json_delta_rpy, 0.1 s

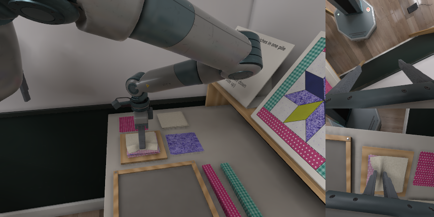R 429 -259 37, 0 0 -100, 96 29 0, 20. L 443 277 193, 0 0 -100, 0 100 0, 128. Base. Camera -222 -438 598, 85 13 -51, 15 -99 1

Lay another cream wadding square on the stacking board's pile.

{"right": {"position": {"x": -0.7, "y": -0.1, "z": 0.0}, "grip": 0.19}}
